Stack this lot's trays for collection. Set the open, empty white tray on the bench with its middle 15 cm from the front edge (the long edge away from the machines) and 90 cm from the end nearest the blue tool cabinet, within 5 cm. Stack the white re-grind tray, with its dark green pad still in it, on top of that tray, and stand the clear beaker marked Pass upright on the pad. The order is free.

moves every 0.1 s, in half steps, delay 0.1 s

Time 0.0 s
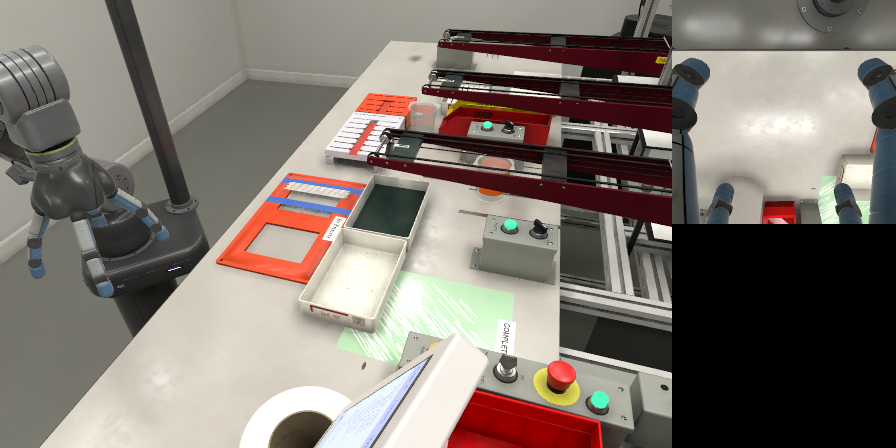C538 R407610379500600500591500542150t500414647i586500647m500586647r414500647e339578433

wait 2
R498496501
R500490503499500498500
R498482504496500498500
R497476505495500497500
R494470508493500495500
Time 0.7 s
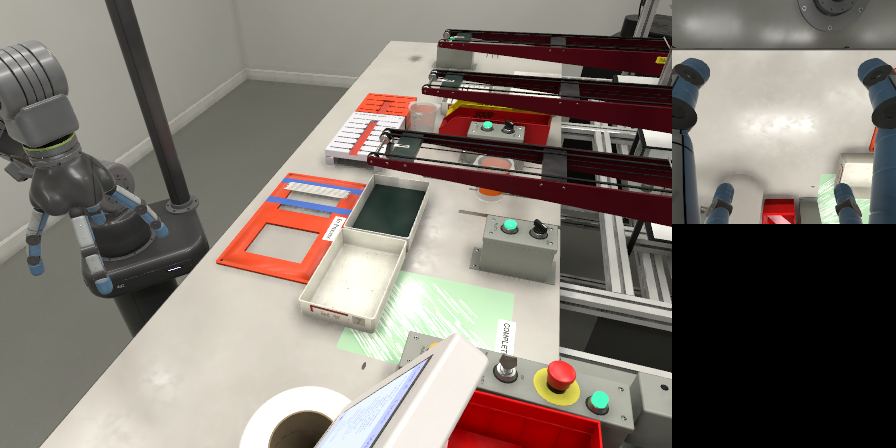C538 R407608380501600499591500542150t500414647i586500647m500586647r414500647e339578434

R495464512492500494500
R495458515489500494500
R495452518489500494500
R496446522486500493500
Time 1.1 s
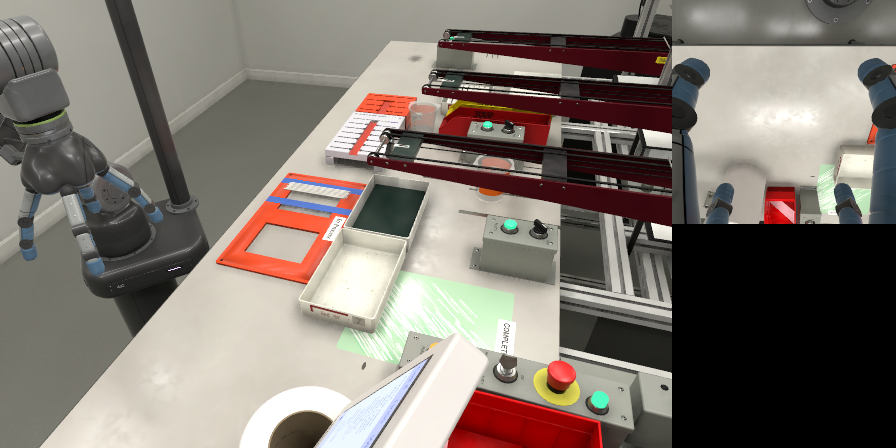C538 R406602382504600494591499542150t500414647i586500647m500586647r414500647e337576438

R497444527486500493500e488486532
R498440531485500495500
R499440535485498495500
R502438541482498495500
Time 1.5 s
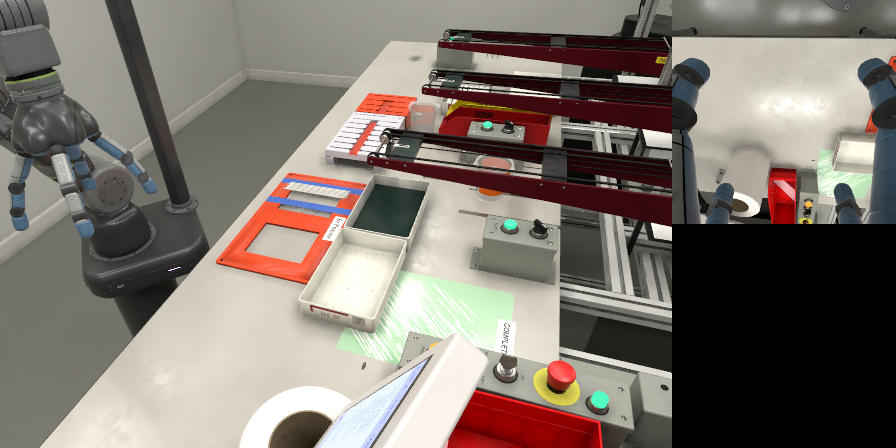C538 R405592386508598485591499543150t500414647i586500647m500586647r414500647e335572444

R506438546480498496500e497480551
R511440549482498497500e503478555
R518444554480496499500e509478556
R522450555482496500500e512480556
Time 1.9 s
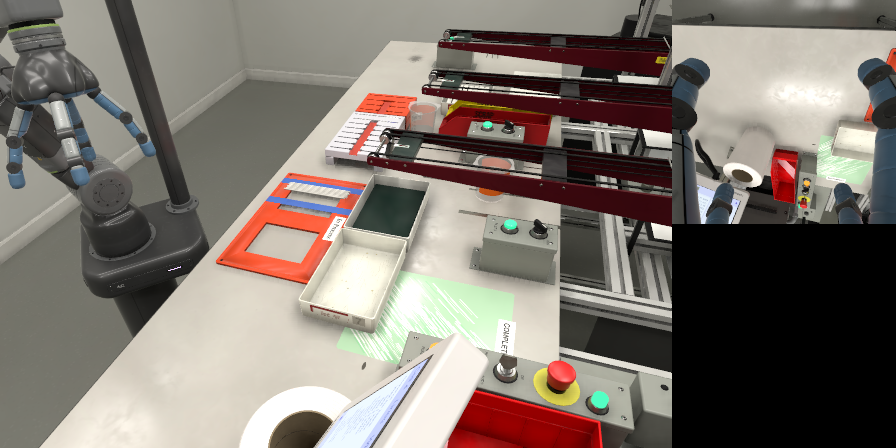C538 R406580394511596473590502544150t500414647i586500647m500586647r414500647e334569454

R529454560480494502500e518482556
R536462559480494504500e523482554
R543472561481494506500e528484553
R550482560484494509500e536486551
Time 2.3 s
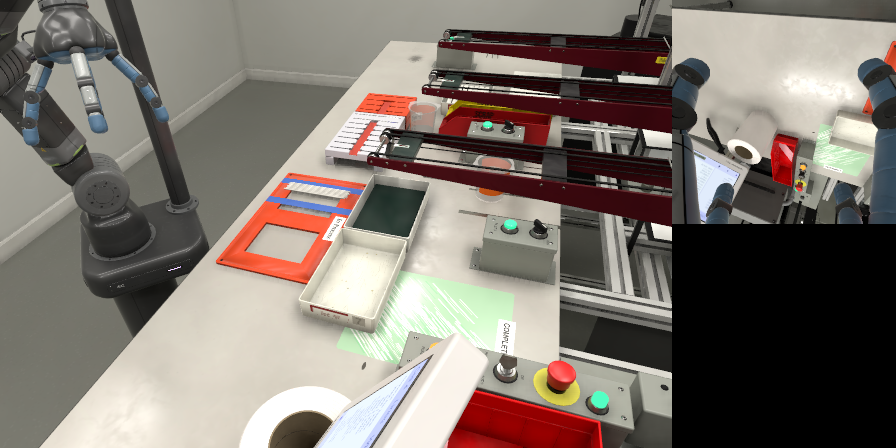C538 R411571404512591461588508546150t500414647i586500647m500586647r414500647e337565464

R556492557485494510500e541488547
R562502552485494510500e544492541
R565512547488494511500e546494537
R567522543489496509500e546496531
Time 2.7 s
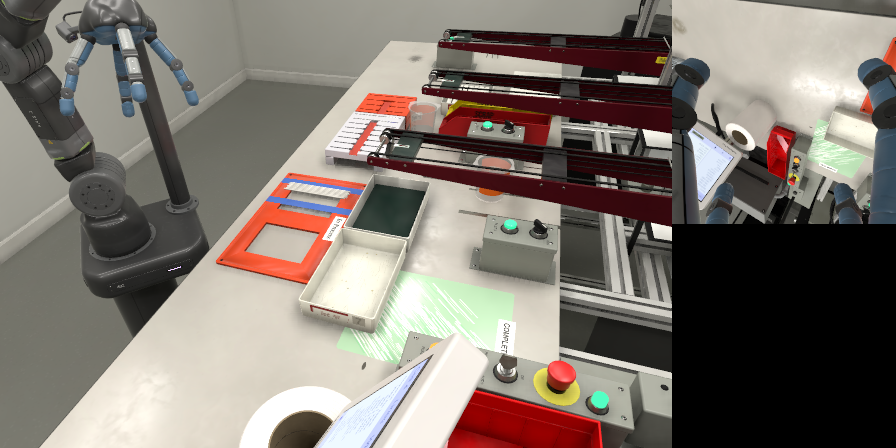C538 R421568415508587452586519548150t500414647i586500647m500586647r414500647e344563473

R567528534492498507500e547498523
R568534529494498505500e547500517
R568540523497500505500
R567548519498500504500
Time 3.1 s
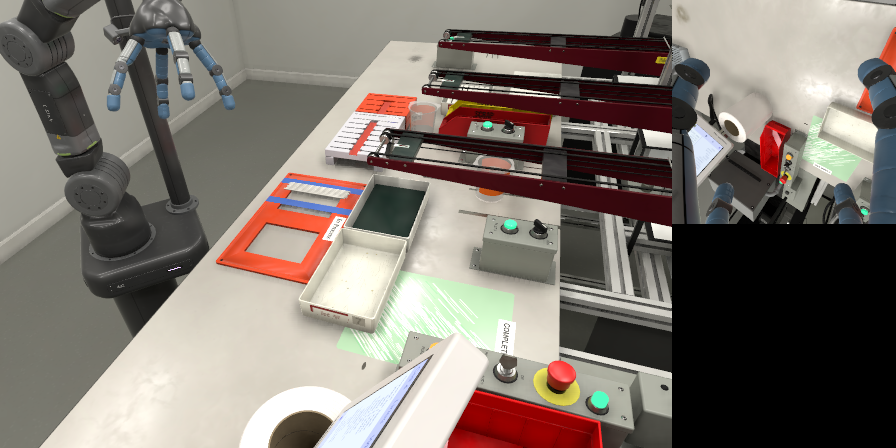C538 R434573422505585447584526549150t500414647i586500647m500586647r414500647e353562478

R564554513501500504500
R562560510503500503500
R559564504505500503500e542506487
R555566502507500502500e537508478
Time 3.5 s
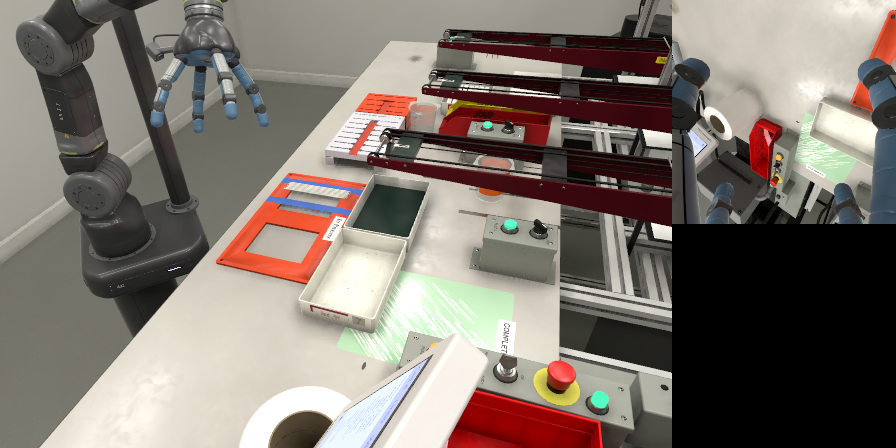C538 R446583424501585447583529548150t500414647i586500647m500586647r414500647e362563478

R553570496511500501500e537510470
R556580494514500501500e539510463
R547574493516502500500e534512463
R537562494514502498500e525510465
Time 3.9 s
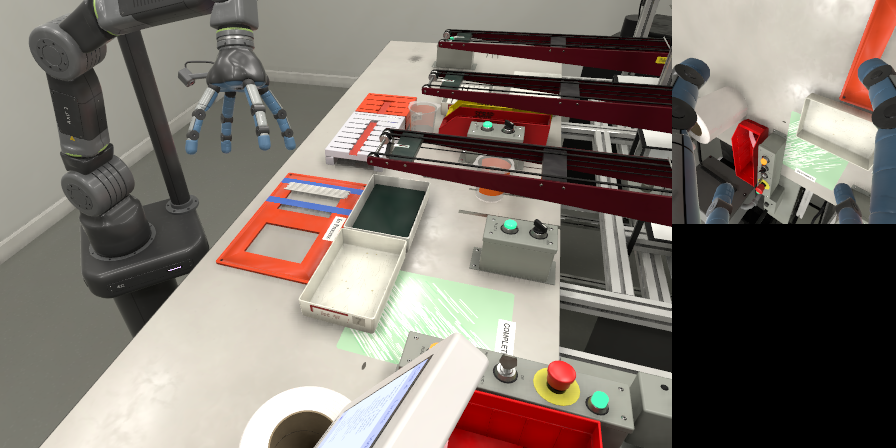C538 R456596424500588452583527550150t500414647i586500647m500586647r414500647e369565474

R534558494516502497500e521510463
R529556493517502495500e515510460
R526550493517502493500e510510460
R522544492517504493500e507510459
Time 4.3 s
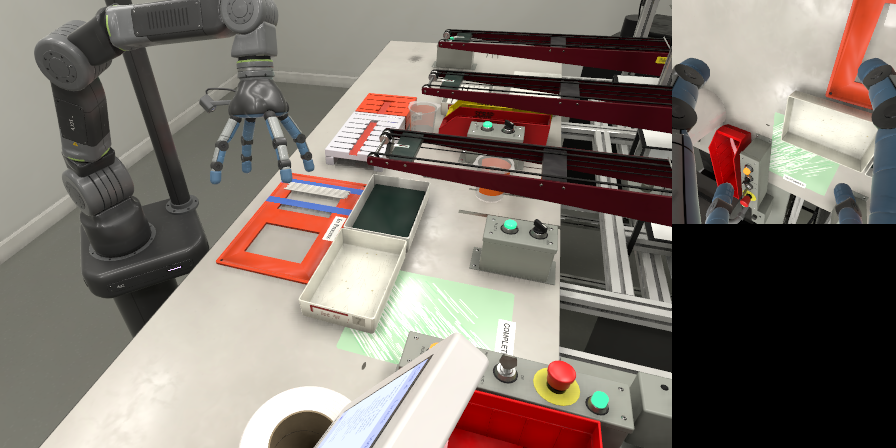C538 R462607424501592461584521551150t500414647i586500647m500586647r414500647e374567467

R517538493517504493500e504510459
R516532491517504493500e500510460
R512526492516504491500e497510463
R512520492516504491500e494510463
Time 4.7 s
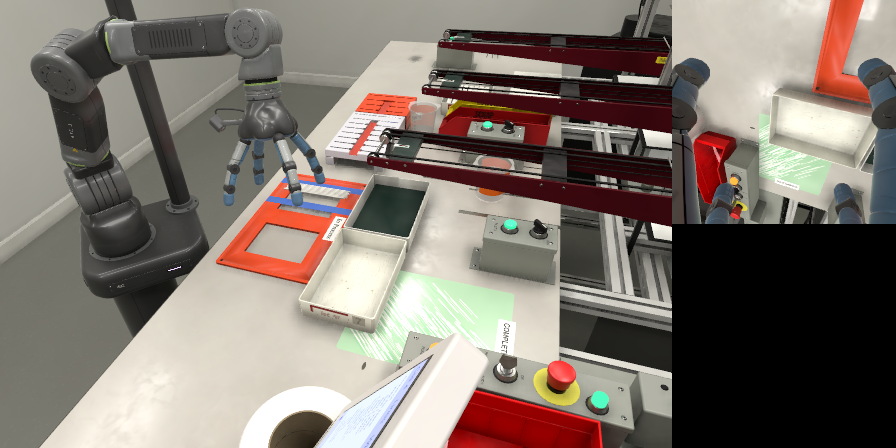C538 R466615422504596472586511550150t500414647i586500647m500586647r414500647e375569459

R509516492515504490500e492510464
R508510493515504490500e489510467
R505508493513504491500e489508470
R505504493513504491500e489508472
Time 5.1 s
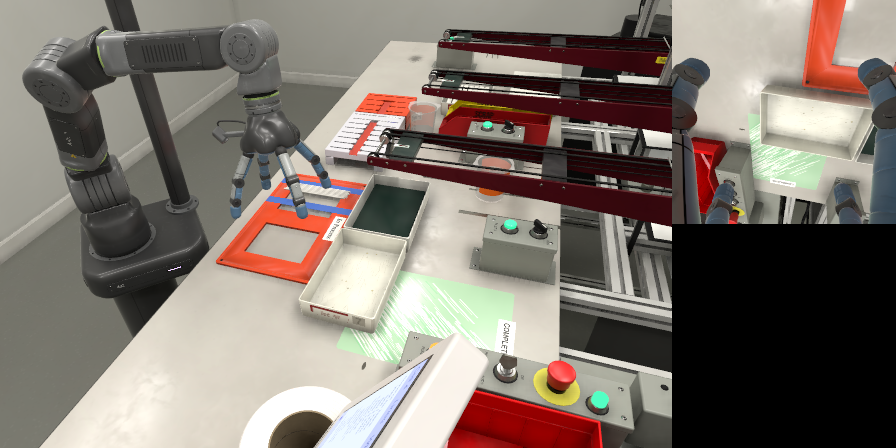C538 R468618421510598481588500548150t500414647i586500647m500586647r414500647e373571452

R503502492511504491500e489508475
R502498493511504491500e487506479
R500498494509504492500e488506481
R500498494508502493500e491504484
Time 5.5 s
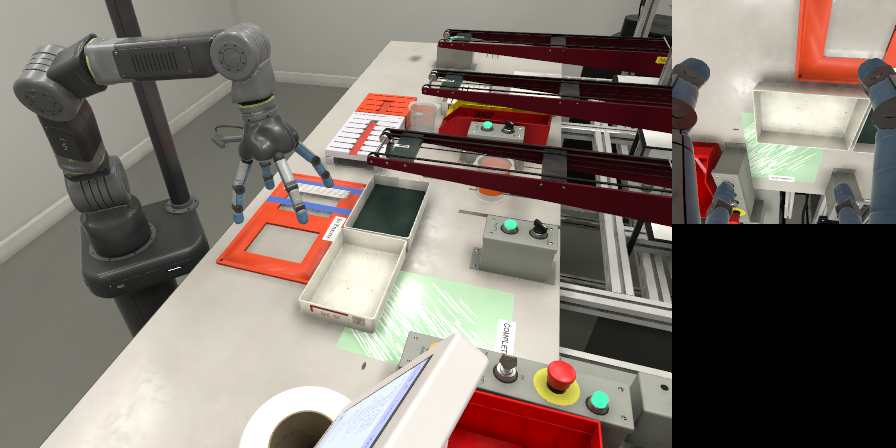C538 R469618420515598488589492546150t500414647i586500647m500586647r414500647e371572448

R500498497506502495500e491504487
R500498497505502496500e494504490
R500498497503502497500
hold
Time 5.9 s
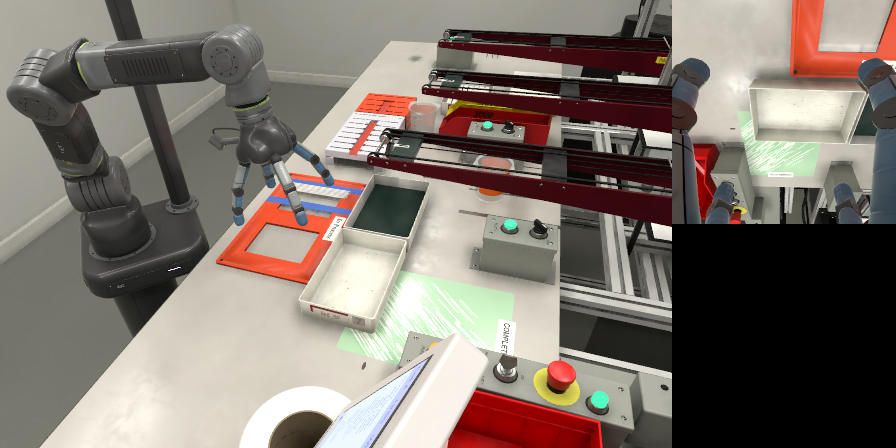C538 R469618420519598492589487544150t500414647i586500647m500586647r414500647e370573445

R500498500502500499500
hold
hold
hold
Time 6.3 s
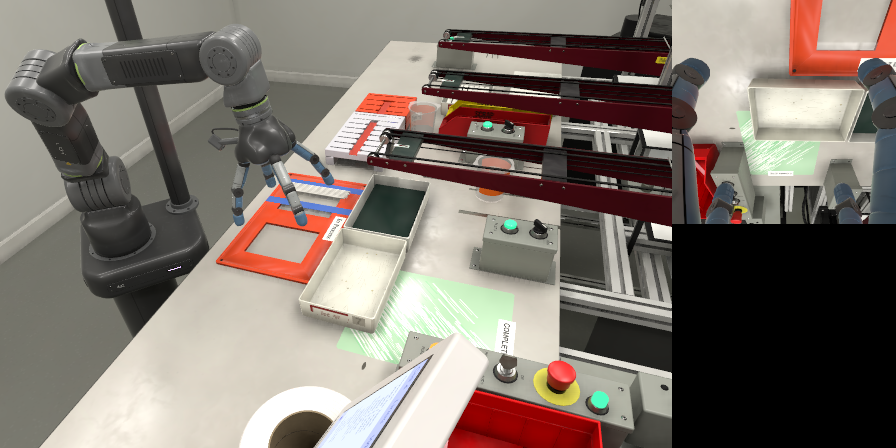C538 R469618419520598493589485543150t500414647i586500647m500586647r414500647e369573445

R509522508t500505500i495500500m500495500r505500500
R518546514t500511500i490500500m500490500r510500500
R524564521t500511500i489500500m500489500r511500500
R524566521t500509499i489500499m500489499r511500499
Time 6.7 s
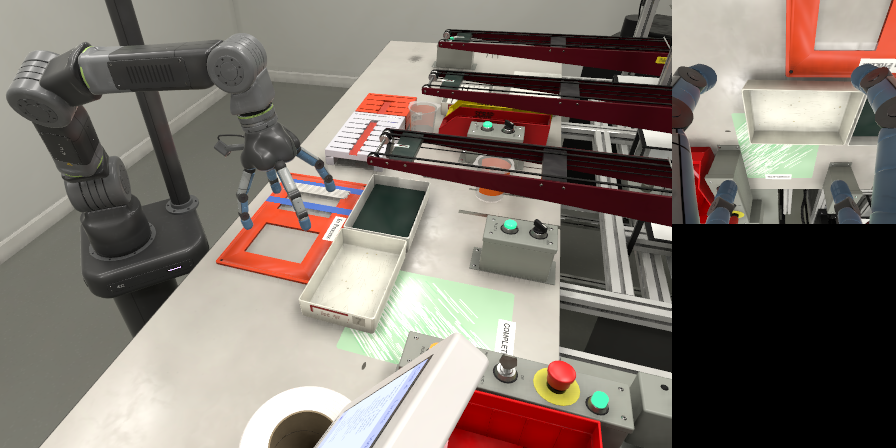C538 R471623421520598493589485543139t500422647i578500647m500578647r422500647e370573444

R523566520t500506500i489500500m500489500r511500500
R522566516t500505500i489500500m500489500r511500500
R523564517t500506500i488500500m500488500r512500500
R524562516t500507500i489500500m500489500r511500500
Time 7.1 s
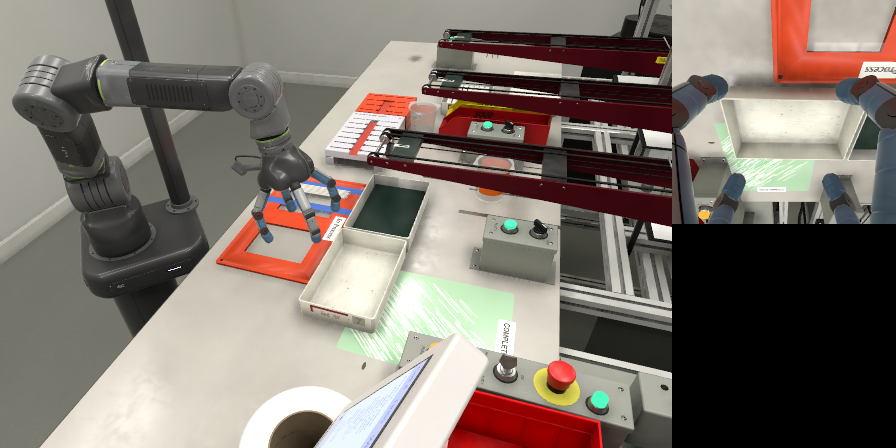C538 R475635425519598493589485543117t500431647i564500647m500564647r436500647e372575443

R520560514t500508500i489500500m500489500r511500500
R515558508t500508500i488500500m500488500r512500500
R508554506t500509500i488500500m500488500r512500500
R505552506t500509500i488500500m500488500r512500500
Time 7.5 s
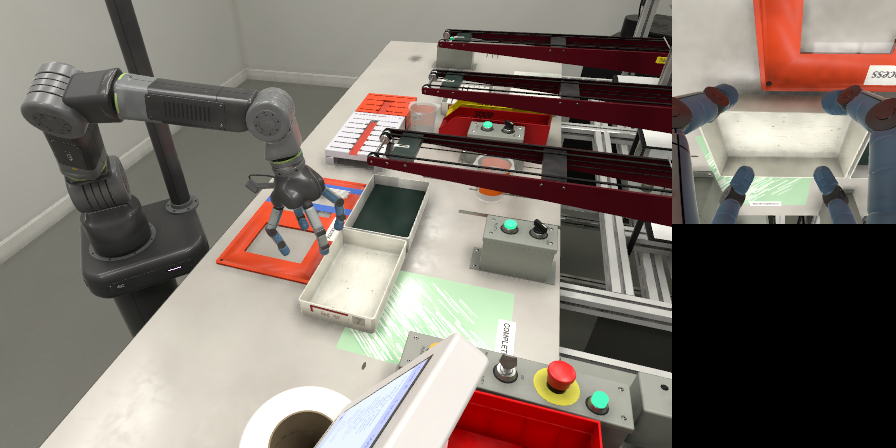C538 R479647427519598493589486543093t500441647i550500647m500550647r450500647e376577441

R502546506t500509500i488500500m500488500r512500500
R504542505t500511500i488500500m500488500r512500500
R503526503t500512500i487500500m500487500r513500500
Rt500512500i489500500m500489500r511500500
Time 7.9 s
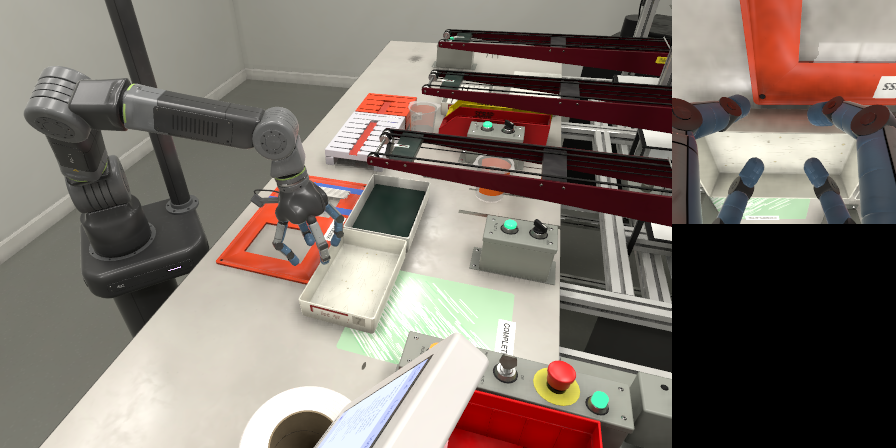C538 R480655428520598493589485543066t500454647i536500647m500536647r464500647e377579440

Rt500512500i494500500m500494500r506500500
R500500500t500513500i496500500m500496500r504500500
Rt500504499i493500498m500493498r507500498
Rt500512495i480500491m500480491r520500491
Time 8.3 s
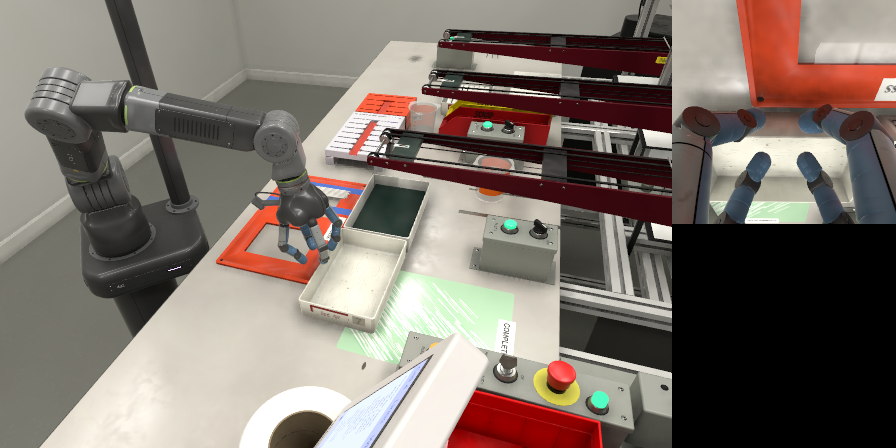C538 R480656428520598493589485543042t500470647i528500647m500528647r472500647e378579439

R500502500t500502500i499500500m500499500r501500500
R503514497t500509498i492500497m500492497r508500497
R506526498t500498502i511500504m500511504r489500504
R506536498
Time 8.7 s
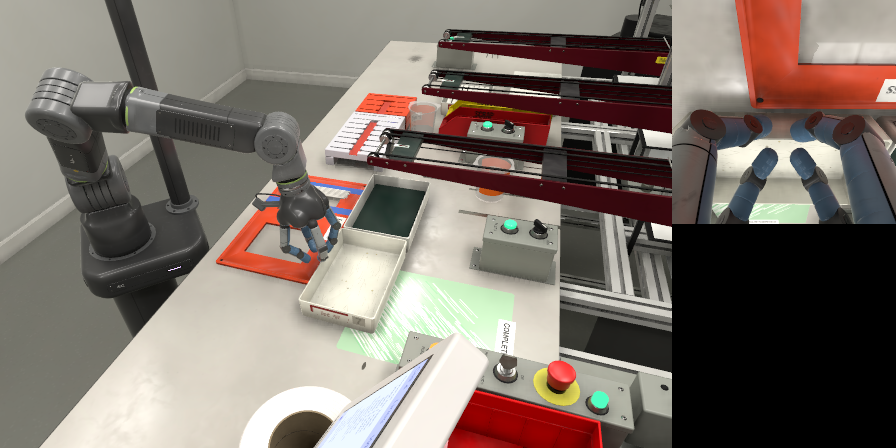C538 R480657428520598493589485543025t500477645i518500644m500518644r482500644e378579439

R502536499t500496502
R500526500
hold
R500502500
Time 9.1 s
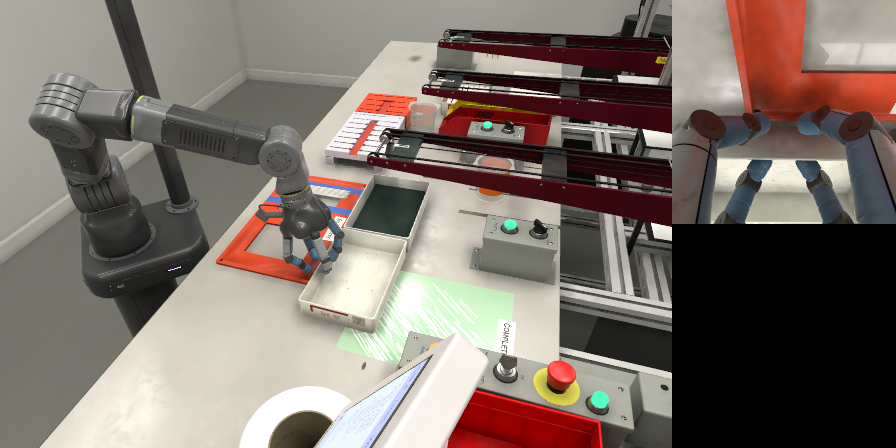C538 R481663428520598493589485543038t500473647i527500646m500527646r473500646e379581438

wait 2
R500500500t500505500i495500500m500495500r505500500
hold
Rt500505500i495500500m500495500r505500500
Rt500505500i495500500m500495500r505500500
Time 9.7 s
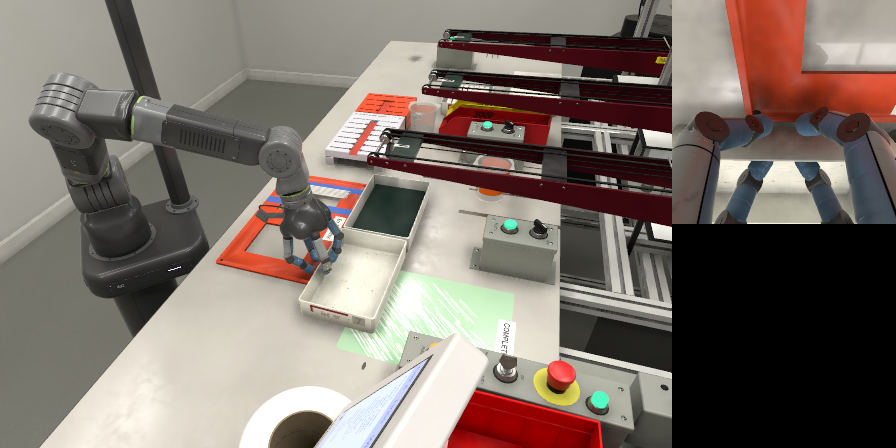C538 R481663427520598493589485543031t500476647i524500647m500524647r476500647e379581438

Rt500505500i495500500m500495500r505500500
Rt500505500i495500500m500495500r505500500
Rt500505500i495500500m500495500r505500500
Rt500505500i495500500m500494500r505500500
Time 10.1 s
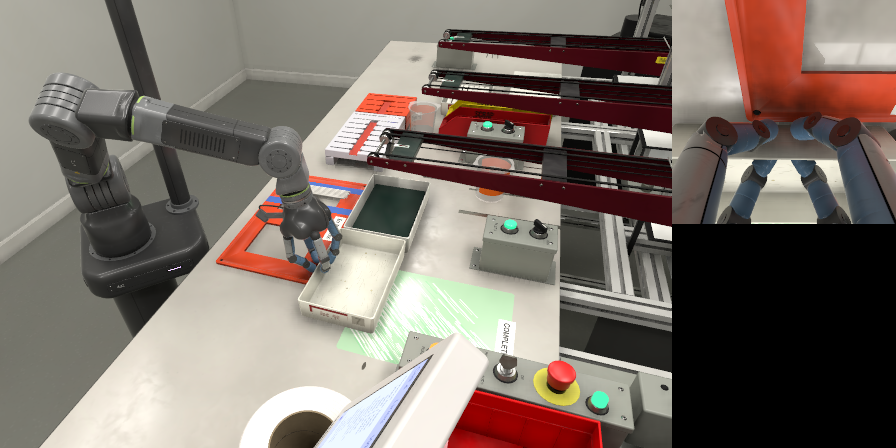C538 R481663427520598493589485543020t500482647i518500647m500519647r481500647e379581438

Rt500505500i495500500m500494500r506500500
Rt500505500i495500500m500494500r506500500
Rt500505500i494500500m500494500r506500500
Rt500501499i494500499m500498499r502500499
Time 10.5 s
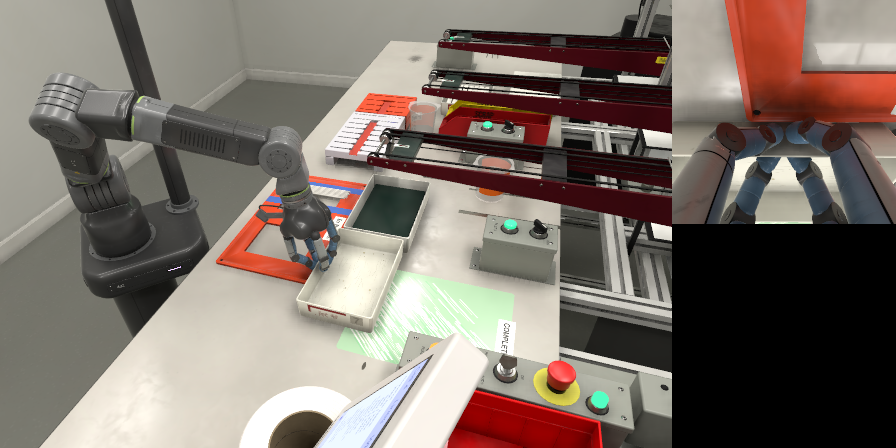C538 R481663427520598493589485543009t500488647i513500647m500513647r487500647e379581438

Ri496500500
Rt500513493i484500490m501481489r518500489
Rt500523486i470500478m501467477r533500477
Rt500530478i462501465m501459465r541499465
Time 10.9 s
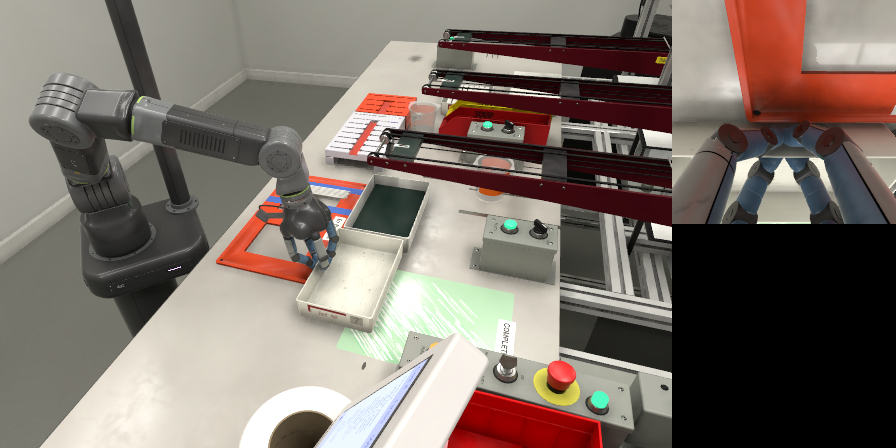C538 R481663427520598493589485543003t500491646i509499647m499510646r490501646e379581438

Rt500528479m501461466r539498467
hold
R500492500i463501467m502461467
R503480500
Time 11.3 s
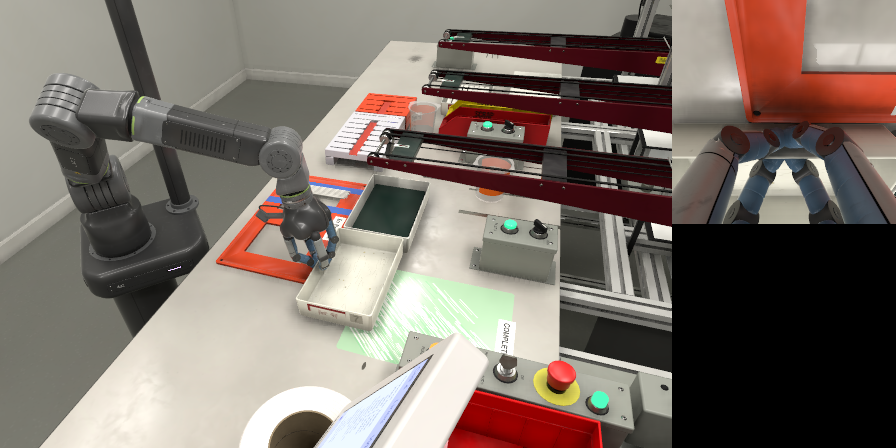C538 R481663427519598493589486543001t500493645i508499646m499509646r491501646e380581437

R503472500e496498498
R503470500
R500476500
hold
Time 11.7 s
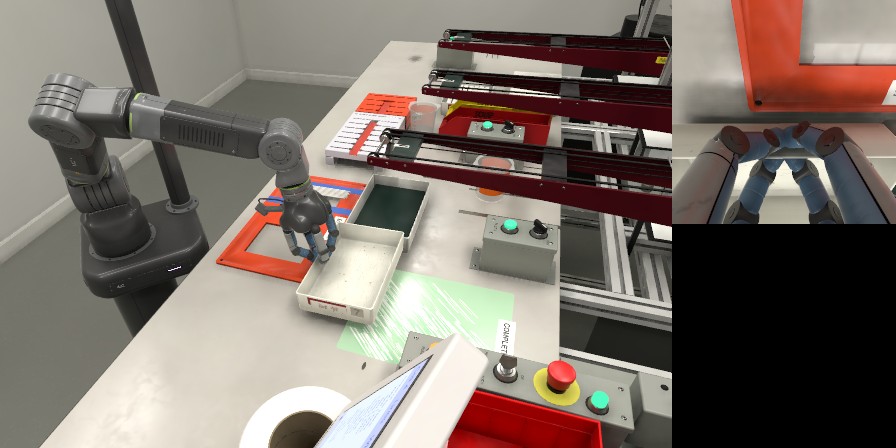C538 R481659428519598493589486543001t500492645i508499646m499509646r491501646e379581437

Ri463502466r538497468
hold
hold
R487498485499492498500
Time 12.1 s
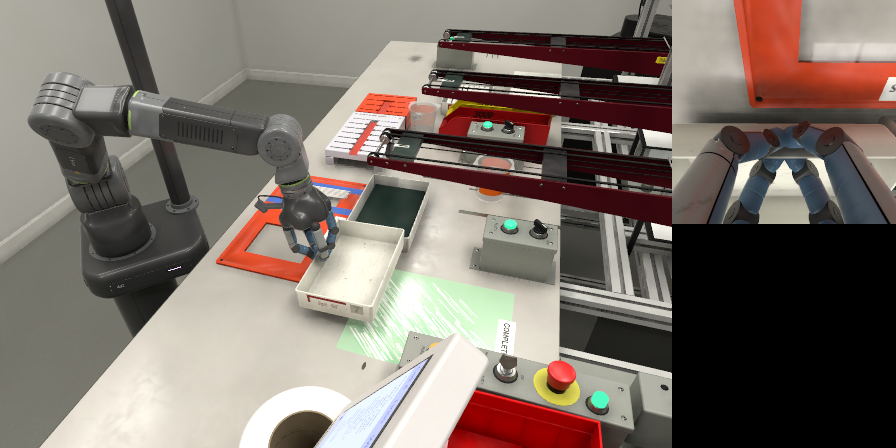C538 R481658428519598493589485543001t500492645i508499646m499509646r491501646e379580438

R472496468500482500500
R458496452500470500500
R451496444500462500500t500526480r538496468
R444494440498460501500
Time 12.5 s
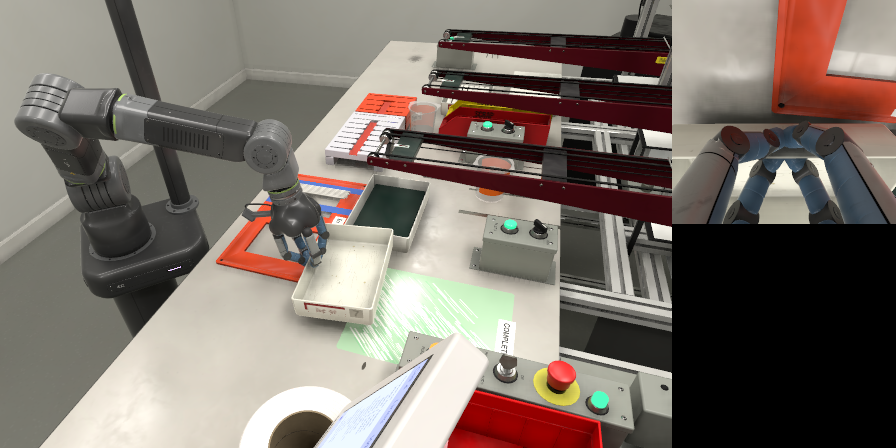C538 R476657422520598496582486555001t500492645i508499646m499509646r491501646e375580436

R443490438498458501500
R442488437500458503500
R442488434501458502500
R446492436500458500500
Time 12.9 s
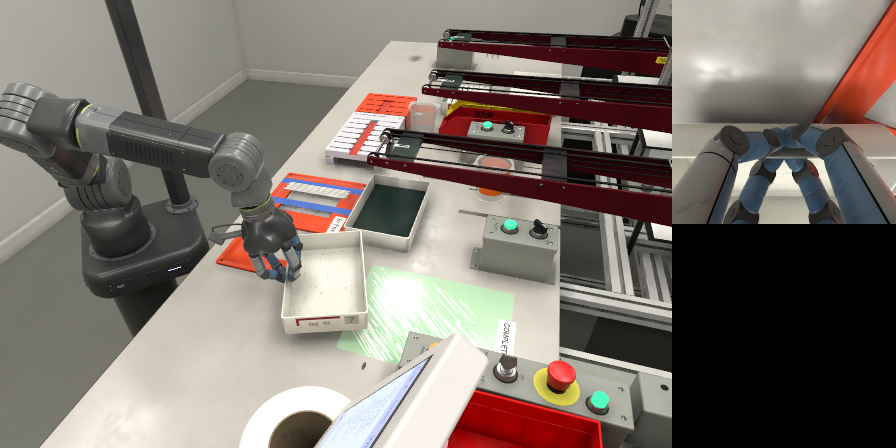C538 R465656410519598501565487575001t500492645i508499646m499509646r491501646e365581431

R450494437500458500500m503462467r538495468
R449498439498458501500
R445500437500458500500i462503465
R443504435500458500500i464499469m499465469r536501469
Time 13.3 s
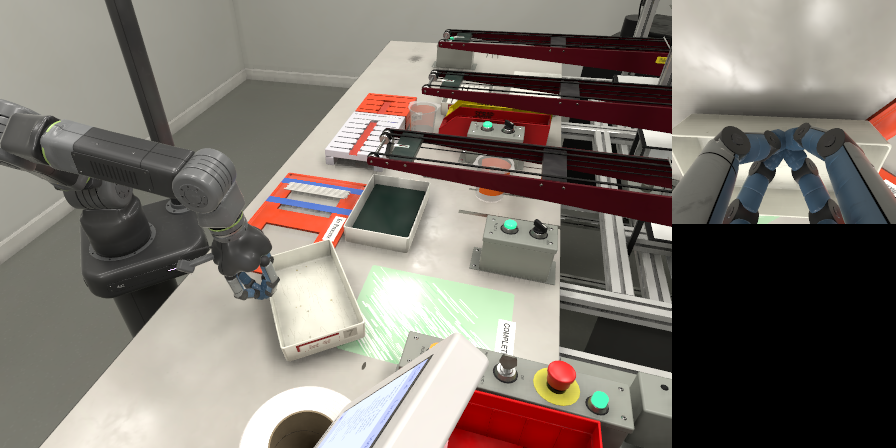C538 R455655398518598505542487590000t500494644i507501645m500506645r493499645e358585425

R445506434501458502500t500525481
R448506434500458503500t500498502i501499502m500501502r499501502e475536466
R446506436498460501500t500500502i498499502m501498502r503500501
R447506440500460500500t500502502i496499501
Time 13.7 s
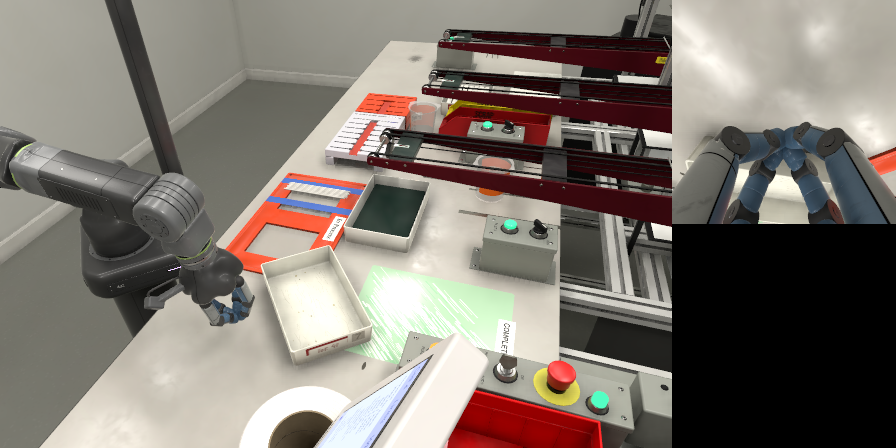C538 R444656386515598510516487598000t500492646i509500647m499508647r491500647e353590419

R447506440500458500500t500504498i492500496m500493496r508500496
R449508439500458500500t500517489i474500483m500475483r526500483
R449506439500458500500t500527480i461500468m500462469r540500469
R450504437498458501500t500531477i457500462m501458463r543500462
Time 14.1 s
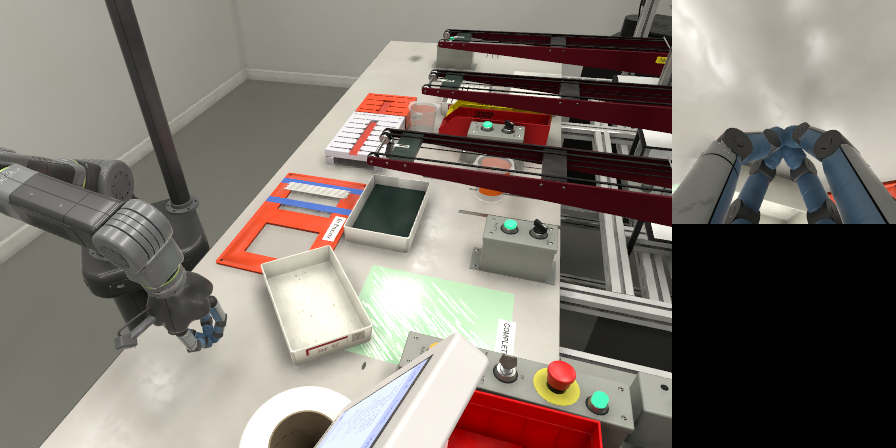C538 R434657375512598514489487599000t500493646i508500647m499507647r492500647e349596414

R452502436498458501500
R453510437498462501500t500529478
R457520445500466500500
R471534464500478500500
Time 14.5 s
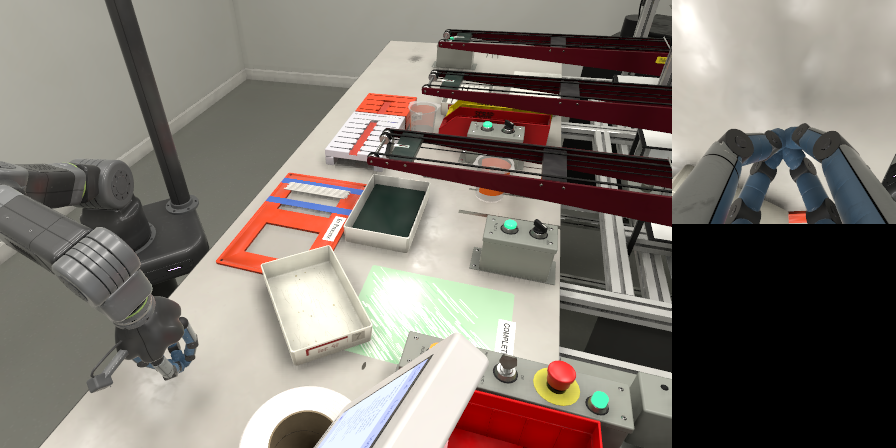C538 R425658363508598516464488593000t500494646i507501647m499506647r492500647e349602411

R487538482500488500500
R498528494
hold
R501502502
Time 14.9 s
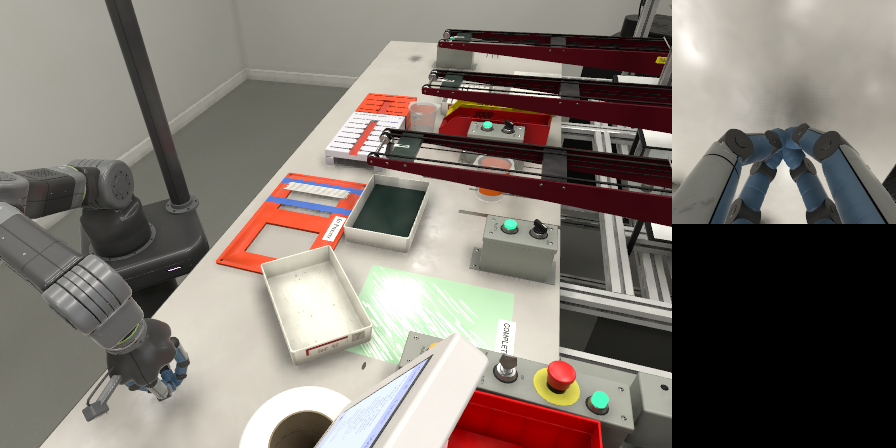C538 R422664359507598517457487589000t500494646i507501647m499506647r492500647e349606408

hold
hold
R502490520500510500500t500528478i459499463m501460464r542500463
R503480540500520500500t500518486i471499476m501471477r530500476
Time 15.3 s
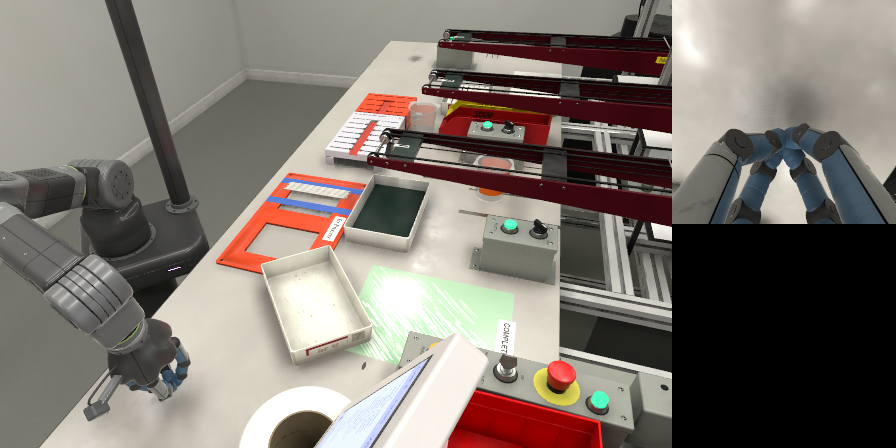C538 R422664360507598517457487590000t500494646i507501647m499506647r492500647e349606408

R509468562500532500500t500496497i497499493m501498494r504500493
R514464570502538499500t500484500i517499499m501518500r483500499
R522464577502542499500t500482501i519500500m501520501r481501500
R531470574502542499500t500485502r484501502
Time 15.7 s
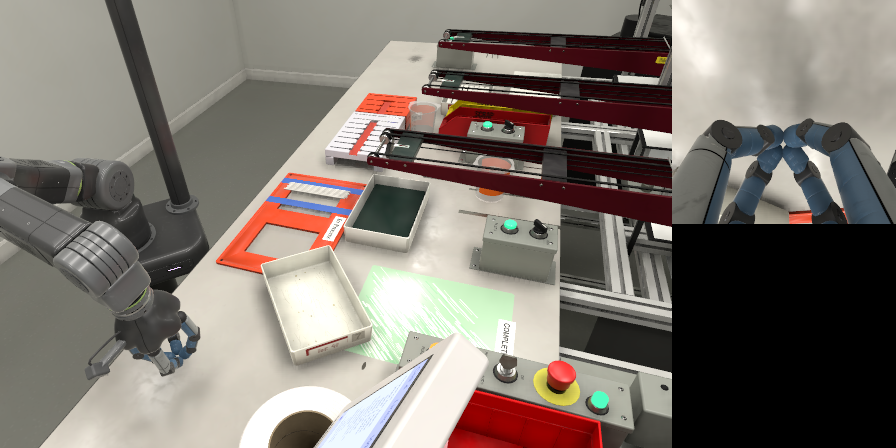C538 R424658371510598515477487596014t500484645i514500645m500514645r485499645e344599413

R545478570502542499500m500509501e500464527
R557484565503544500500
R577492563504544499500
R595496563502542499500
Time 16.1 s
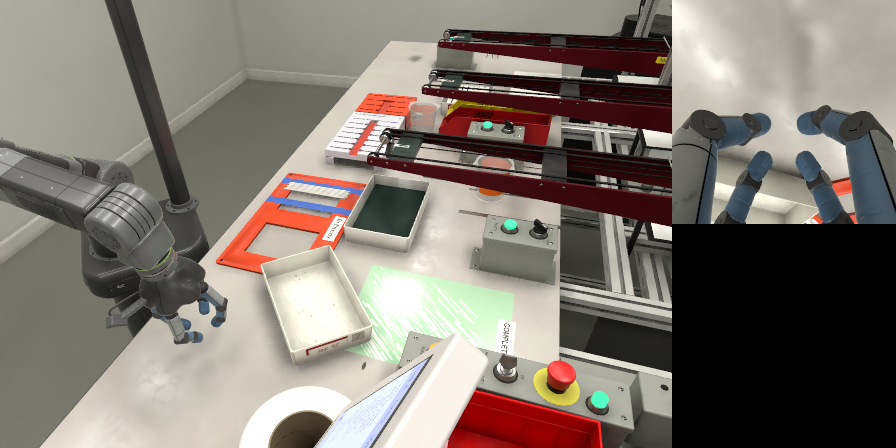C538 R434654384515598512505487599037t500473646i527500646m500527646r474500647e343591419

R604502558502540499500
R604502555502540499500
R588506543502534499500
R570506534500526497500
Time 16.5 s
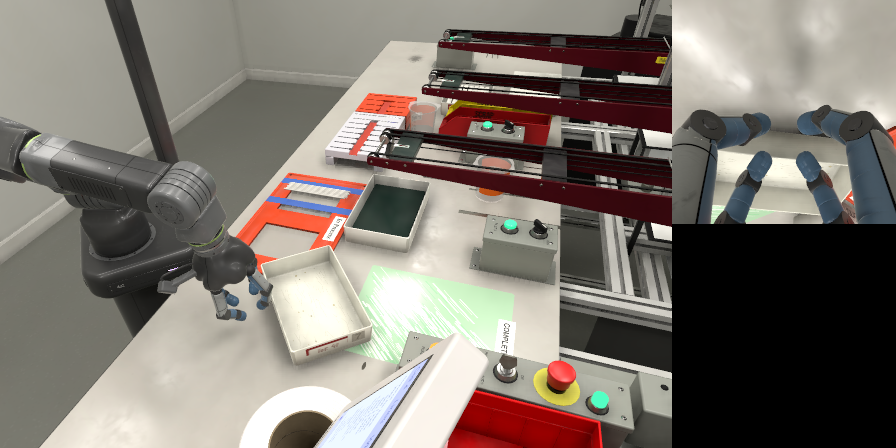C538 R453654395518598509530485594037t500473646i527500646m500527646r473500647e354588421

R540506518
R516502510500506500500
hold
hold
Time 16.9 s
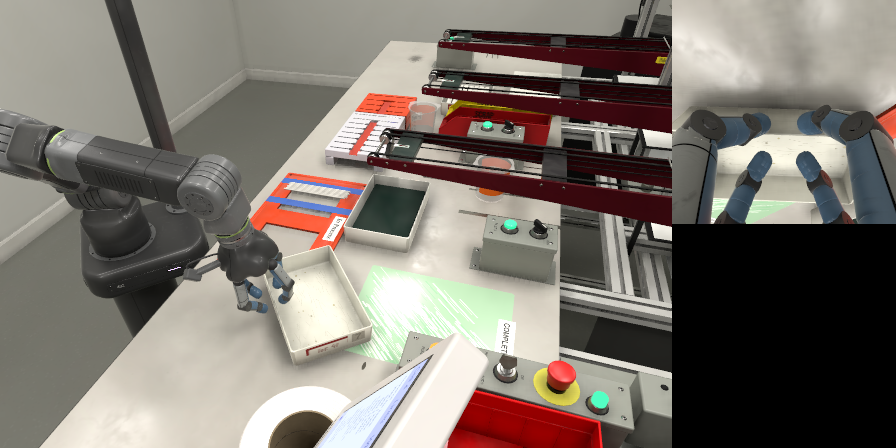C538 R460655398519598508539485591037t500473646i527500646m500527646r473500647e361588422

R500500500
R500502500
R504514502
R505528503
R505538503
